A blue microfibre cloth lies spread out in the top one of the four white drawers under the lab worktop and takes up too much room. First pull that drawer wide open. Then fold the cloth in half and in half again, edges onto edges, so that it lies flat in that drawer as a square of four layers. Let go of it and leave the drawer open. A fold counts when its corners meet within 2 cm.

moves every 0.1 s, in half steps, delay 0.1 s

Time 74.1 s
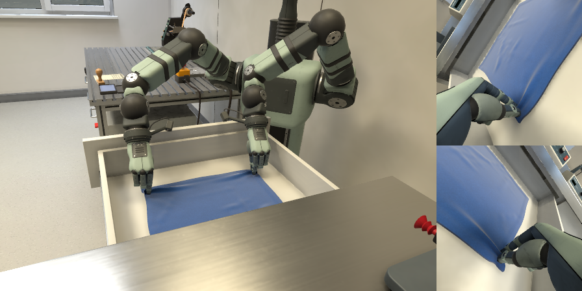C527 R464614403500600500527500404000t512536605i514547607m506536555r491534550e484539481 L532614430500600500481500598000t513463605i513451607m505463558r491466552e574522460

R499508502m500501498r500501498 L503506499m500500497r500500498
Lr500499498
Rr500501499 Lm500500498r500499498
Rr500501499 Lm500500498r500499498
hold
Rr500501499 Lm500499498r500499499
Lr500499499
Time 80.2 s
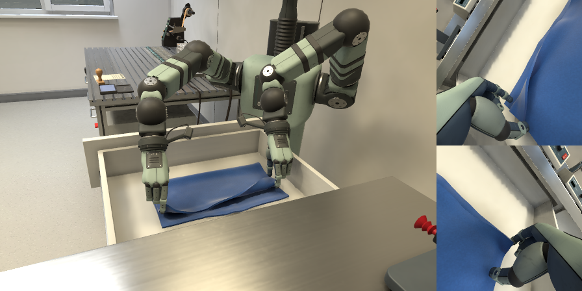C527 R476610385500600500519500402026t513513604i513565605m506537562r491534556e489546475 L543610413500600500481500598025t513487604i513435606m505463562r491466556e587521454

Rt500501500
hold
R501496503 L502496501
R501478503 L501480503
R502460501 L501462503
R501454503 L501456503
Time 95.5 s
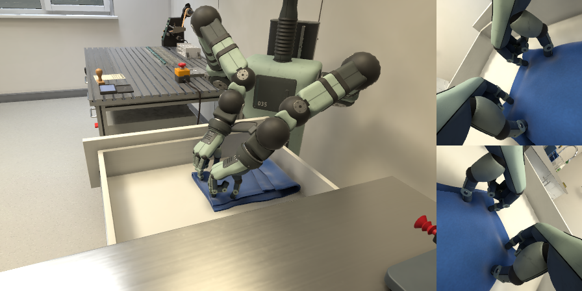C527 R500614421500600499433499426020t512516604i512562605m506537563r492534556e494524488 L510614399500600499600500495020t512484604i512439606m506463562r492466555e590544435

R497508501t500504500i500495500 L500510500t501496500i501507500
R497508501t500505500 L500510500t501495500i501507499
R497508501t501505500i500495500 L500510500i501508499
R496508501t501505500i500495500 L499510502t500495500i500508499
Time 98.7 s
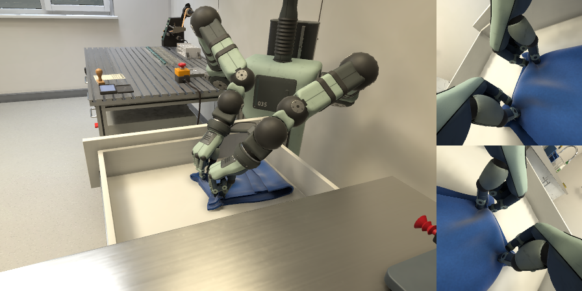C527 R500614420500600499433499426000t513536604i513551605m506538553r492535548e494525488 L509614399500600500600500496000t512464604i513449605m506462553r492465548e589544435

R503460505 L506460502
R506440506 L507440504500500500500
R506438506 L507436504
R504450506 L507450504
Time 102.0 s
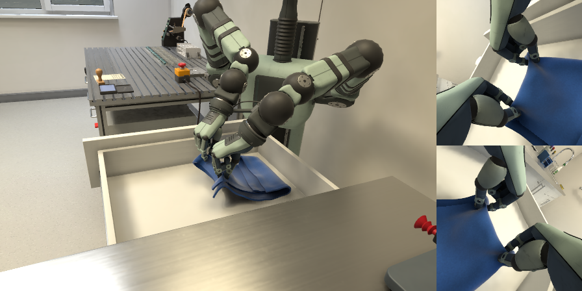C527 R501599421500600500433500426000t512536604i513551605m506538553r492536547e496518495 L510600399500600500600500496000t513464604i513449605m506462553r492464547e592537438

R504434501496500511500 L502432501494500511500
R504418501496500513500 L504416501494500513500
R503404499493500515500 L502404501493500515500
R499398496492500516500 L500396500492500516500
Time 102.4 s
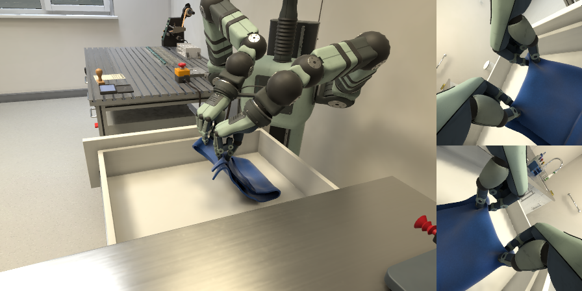C527 R501585420491600497433492426000t512537604i513551605m506538553r492536547e501514499 L510585399492600496600508496000t512464604i513449605m506462553r492464547e596532440

R497394497492500516500 L496392499494502517500
R497394497494500517500 L497392497494502517500
R496394494494500517500 L495394496492500516500
R494396494492500516500 L496398494492500516500
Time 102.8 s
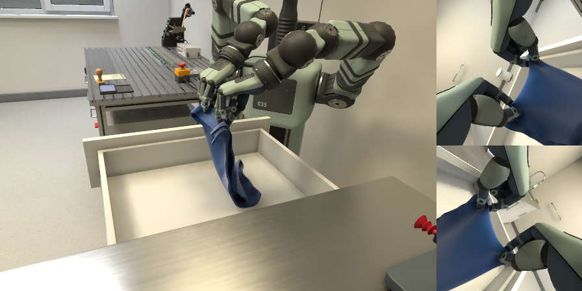C527 R500563419480598492435481427000t512537604i513551605m506538553r492536547e509509506 L509563398480598492598519494000t512464604i513449605m506462553r492464547e599527443

R493406496493500515500 L493408496495500515500
R494422498494500513500 L494422498496500513500
R496442499497500509500 L496440499495500509500
R496458499497500508500 L498458499496500507500
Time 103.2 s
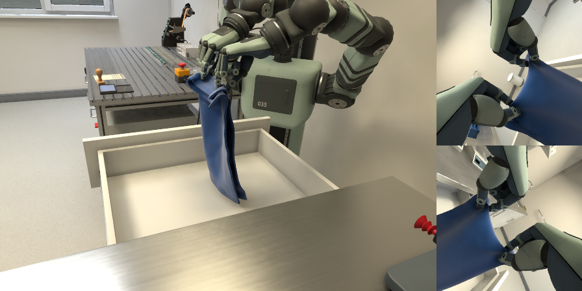C527 R499545418470595488437471428000t512537604i513551605m506538553r492536547e517508508 L508545396470595488595529494000t512463604i513448605m506462553r492464547e598524446

R497478501 L497478501
R499492502
hold
hold
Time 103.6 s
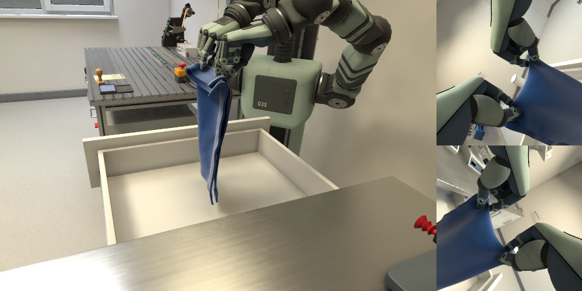C527 R498541417468594488438469428000t512537604i513551605m506538553r492536547e520508509 L507541396468594487595531493000t512463604i513448605m506462553r492464547e597524447

hold
hold
hold
hold
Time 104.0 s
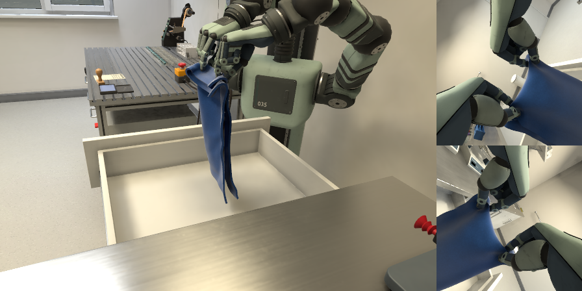C527 R498541417468594488438469428000t512537604i513551605m506538553r492536547e520508509 L507541396468594487595531493000t512463604i513448605m506462553r492464547e597524447

hold
hold
hold
hold
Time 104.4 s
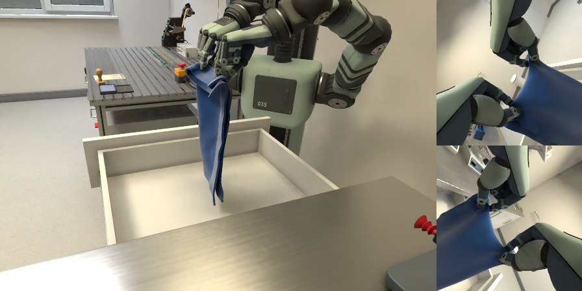C527 R498541417468594488438469428000t512537604i513551605m506538553r492536547e520508509 L507541396469594487595531493000t512463604i513448605m506462553r492464547e597524447

hold
hold
hold
hold
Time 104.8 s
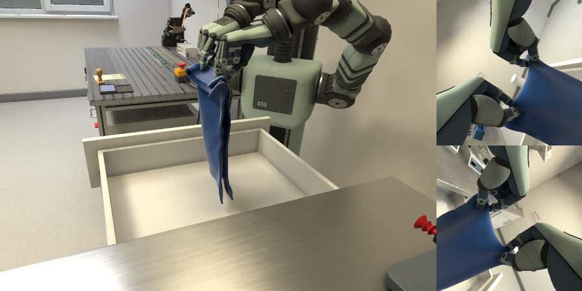C527 R498541417468594487438469428000t512537604i513551605m506538553r492536547e520508509 L507541396469594487595531493000t512463604i513448605m506462553r492464547e597524447

hold
hold
hold
hold
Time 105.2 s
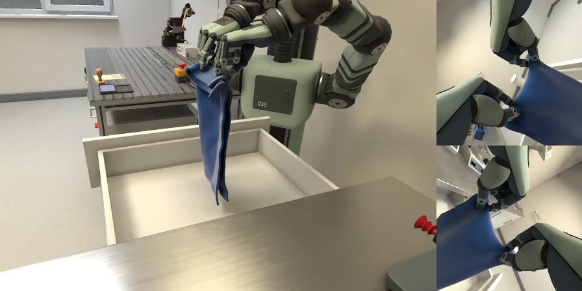C527 R498541417468594487438469428000t512537604i513551605m506538553r492536547e520508509 L507541396469594487595531493000t512463604i513448605m506462553r492464547e597524447

hold
hold
hold
hold
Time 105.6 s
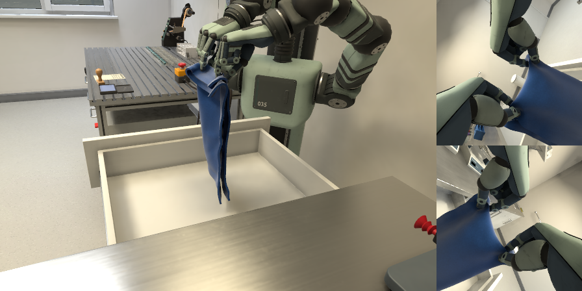C527 R498541417468594487438469428000t512537604i513551605m506538553r492536547e520508509 L507541396469594487595531493000t512463604i513448605m506462553r492464547e597524447

hold
hold
hold
hold
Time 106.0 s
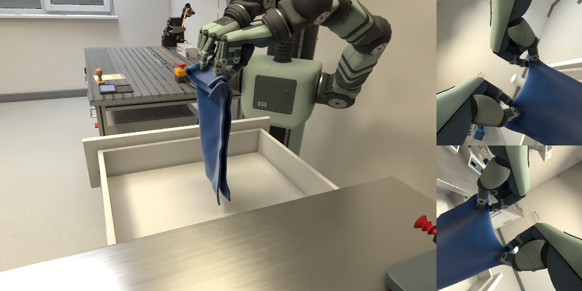C527 R498541417468594487438469428000t512537604i513551605m506538553r492536547e520508509 L507541396469594487595531493000t512463604i513448605m506462553r492464547e597524447

hold
hold
hold
hold
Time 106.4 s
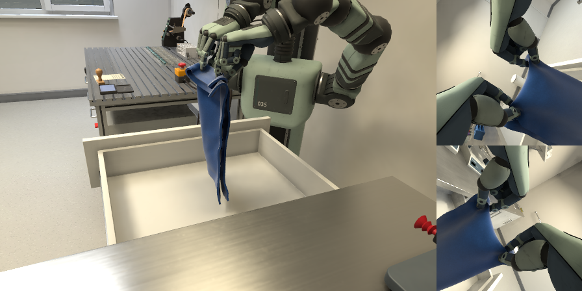C527 R498541417468594487438469428000t512537604i513551605m506538553r492536547e520508509 L507541396469594487595531493000t512463604i513448605m506462553r492464547e597524447

hold
hold
hold
hold
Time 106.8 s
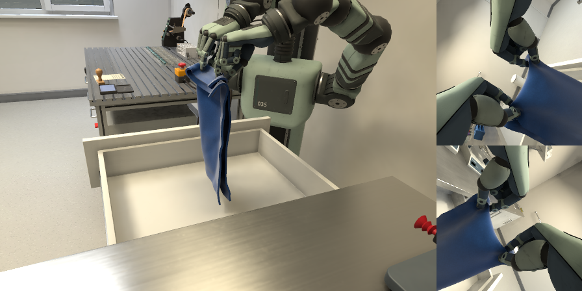C527 R498541417468594487438469428000t512537604i513551605m506538553r492536547e520508509 L507541396469594487595531493000t512463604i513448605m506462553r492464547e597524447

hold
hold
hold
hold
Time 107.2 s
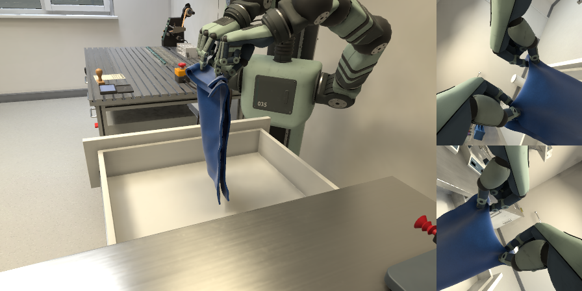C527 R498541417468594487438469428000t512537604i513551605m506538553r492536547e520508509 L507541396468594487595531493000t512463604i513448605m506462553r492464547e597524447

hold
hold
hold
hold
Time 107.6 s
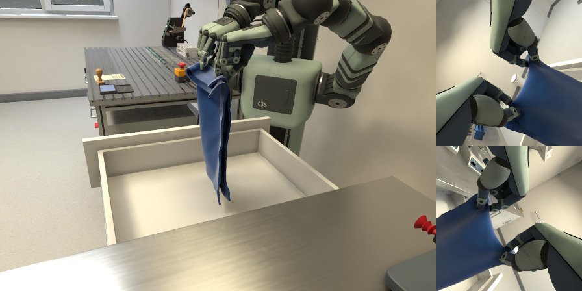C527 R498541417468594487438469428000t512537604i513551605m506538553r492536547e520508509 L507541396469594487595531493000t512463604i513448605m506462553r492464547e597524447

hold
hold
hold
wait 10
R516506510 L518506508
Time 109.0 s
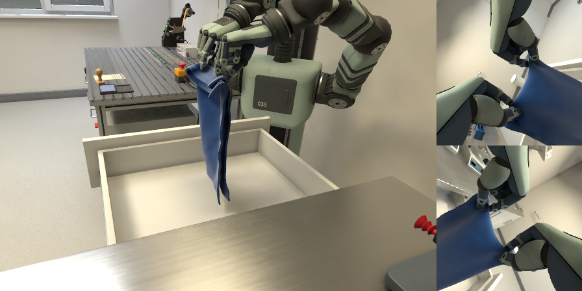C527 R498541417468594487438469428000t512537604i513551605m506538553r492536547e520508509 L507541396469594487595531493000t512463604i513448605m506462553r492464547e597524447

R535516516499500497500 L537516517
R557526524 L559526524503500499500
R566534529501502496500e514502503 L568532529503500497500e577496503
R571540528503500492500 L570540530503500492500e575500504
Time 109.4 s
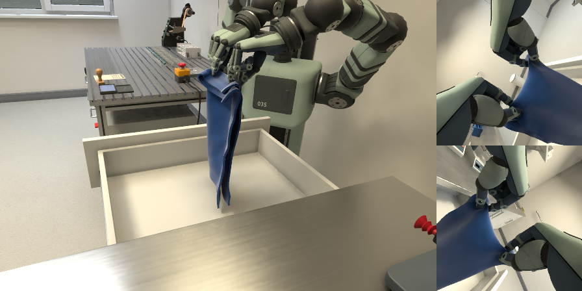C527 R507546420469594487437470428000t512537604i513551605m506538553r492536547e522508510 L516546399469594488595530494000t512463604i513448605m506462553r492464547e607522447

R567546527504500489500 L568546529503500491500
R565550526504500487500 L565550526504500487500
R563552525506500487500 L565550526507500485500
R561554525507500485500 L561554525508500484500
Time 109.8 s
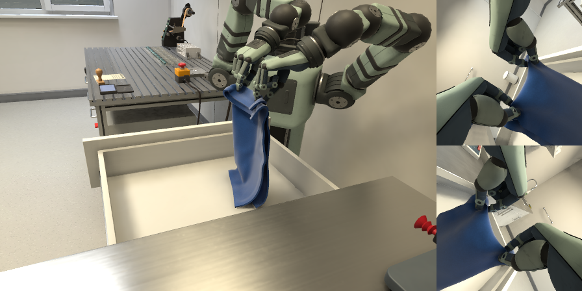C527 R521556425477597490435477428000t512537604i513551605m506538553r492536547e525508511 L531556404476597490597523495000t512463604i513449605m506462553r492464547e622522449

R559558524508500484500 L559556524506500483500
R557560524506500481500 L557560524506500481500
R554562522506500481500 L554560522508500482500
R548562520508500482500 L548564520508502482500
